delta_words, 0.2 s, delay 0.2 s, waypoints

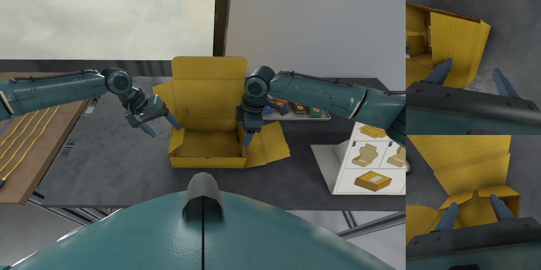R 143 480 389, 0 100 2, -1 2 -100, 68. L -128 458 386, 43 90 0, -90 43 1, 85. Base. Head 0 52. Camera 565, 0 78 62, 100 0 0

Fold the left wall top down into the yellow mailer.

R right 1 down 8 near 2 tipaway 0 close 1 L right 28 down 27 away 1 tipaway 0 close 24 B499500500 E501500
